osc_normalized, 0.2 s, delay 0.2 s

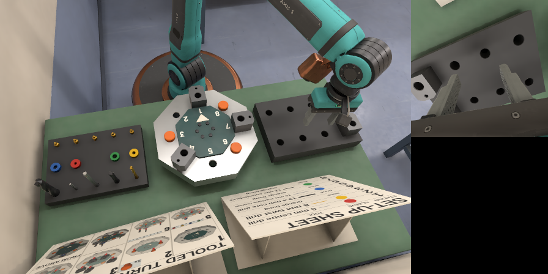R 518 383 136, 1 -1 -100, 2 -100 1, 60. Camera 905 34 777, -47 4 -88, 3 100 3

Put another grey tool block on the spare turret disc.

[-0.059, 0.245, -0.044, 0.006, -0.001, 0.060, -0.09]
